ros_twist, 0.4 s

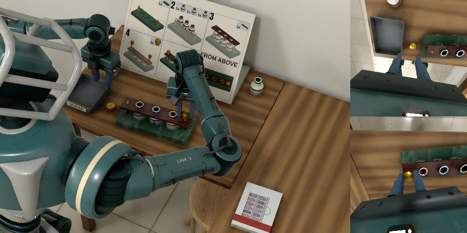R 510 -158 95, -1 -1 -100, -34 94 -1, 26. L 457 107 132, 0 0 -100, 0 -100 0, 37. Base. Camera -505 -719 1412, 56 33 -76, 53 -85 2

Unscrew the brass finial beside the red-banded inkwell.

right_twist: {linear: {x: 0.000, y: 0.000, z: -0.009}, angular: {x: 0.00, y: 0.00, z: 0.00}}
right_gripper: {position: 0.021}
left_twist: {linear: {x: 0.000, y: 0.000, z: 0.000}, angular: {x: 0.00, y: 0.00, z: 0.00}}
left_gripper: {position: 0.037}
cmd_vel: {linear: {x: 0.000, y: 0.000}, angular: {z: 0.000}}
